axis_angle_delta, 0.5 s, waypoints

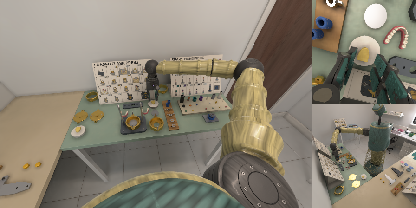R 695 -400 851, -1 1 -100, 42 91 0, 39. Base. Head -33 44. Camera 119 -46 1435, 60 -40 -70, -55 -83 0

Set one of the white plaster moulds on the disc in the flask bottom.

position: 0.1 -0.1 -3.5; rotation: -0.14 -0.32 -0.94 1.0
base: 0.0 0.0 0.0
head: 0.1 0.0
